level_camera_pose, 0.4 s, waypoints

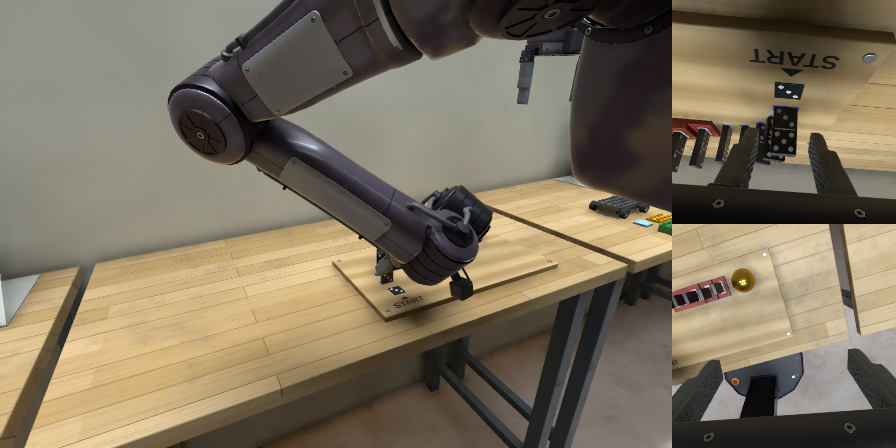R 418 42 740, 0 100 0, 98 0 22, 110. L 99 320 577, -29 71 65, -91 0 -41, 44. Base. Camera 379, -1 38 93, 100 2 0
R605511435500600500598500522110 L525580394471571565409500459044 B500500500

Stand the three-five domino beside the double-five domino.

L522572392471570565409500459044
